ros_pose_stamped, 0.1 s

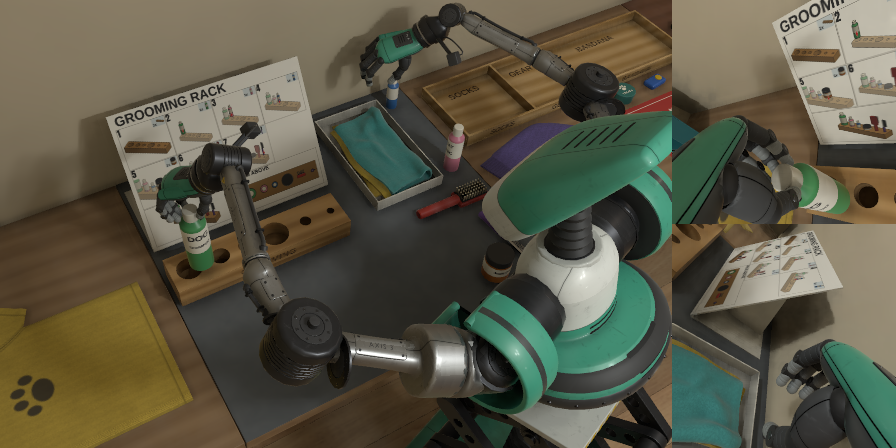R 690 -286 162, 28 6 -96, 51 83 20, 40, tips 15 20 124, 21 74 125, 4 74 125, -13 74 122, -28 76 109. L 652 302 228, 0 0 -100, -97 -26 1, 21, tips 15 -31 124, 21 -67 125, 3 -67 126, -13 -61 122, -28 -63 109. Base. Camera -116 798 1272, 41 -48 -77, -74 -67 3
right_pose: {position: {x: 0.6896, y: -0.2859, z: 0.1617}, orientation: {x: 0.278, y: 0.950, z: 0.071, w: 0.126}}
right_gripper: {position: 0.0396}
right_thumb: {thumb_x: 0.0145, thumb_y: 0.0196, thumb_z: 0.1244}
right_index: {index_x: 0.0211, index_y: 0.0741, index_z: 0.1252}
right_middle: {middle_x: 0.0039, middle_y: 0.0743, middle_z: 0.1255}
right_ring: {ring_x: -0.0126, ring_y: 0.0745, ring_z: 0.1220}
right_little: {little_x: -0.0277, little_y: 0.0764, little_z: 0.1094}
left_pose: {position: {x: 0.6520, y: 0.3020, z: 0.2284}, orientation: {x: 0.793, y: -0.610, z: -0.002, w: 0.002}}
left_gripper: {position: 0.0205}
left_thumb: {thumb_x: 0.0155, thumb_y: -0.0314, thumb_z: 0.1238}
left_index: {index_x: 0.0211, index_y: -0.0668, index_z: 0.1252}
left_middle: {middle_x: 0.0032, middle_y: -0.0671, middle_z: 0.1256}
left_ring: {ring_x: -0.0128, ring_y: -0.0608, ring_z: 0.1217}
left_little: {little_x: -0.0276, little_y: -0.0633, little_z: 0.1093}
base: {forward: 0.0000, left: 0.0000, turn_left: 0.000}

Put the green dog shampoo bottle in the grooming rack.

right_pose: {position: {x: 0.6896, y: -0.2862, z: 0.1617}, orientation: {x: 0.278, y: 0.950, z: 0.071, w: 0.126}}
right_thumb: {thumb_x: 0.0148, thumb_y: 0.0200, thumb_z: 0.1244}
right_index: {index_x: 0.0211, index_y: 0.0739, index_z: 0.1252}
right_middle: {middle_x: 0.0040, middle_y: 0.0743, middle_z: 0.1254}
right_ring: {ring_x: -0.0126, ring_y: 0.0737, ring_z: 0.1220}
right_little: {little_x: -0.0277, little_y: 0.0766, little_z: 0.1094}
left_pose: {position: {x: 0.6629, y: 0.3127, z: 0.2199}, orientation: {x: 0.800, y: -0.600, z: 0.001, w: 0.001}}
left_gripper: {position: 0.0061}
left_thumb: {thumb_x: 0.0175, thumb_y: -0.0559, thumb_z: 0.1146}
left_index: {index_x: 0.0203, index_y: -0.0517, index_z: 0.1207}
left_middle: {middle_x: 0.0041, middle_y: -0.0565, middle_z: 0.1216}
left_ring: {ring_x: -0.0129, ring_y: -0.0616, ring_z: 0.1217}
left_little: {little_x: -0.0276, little_y: -0.0632, little_z: 0.1093}
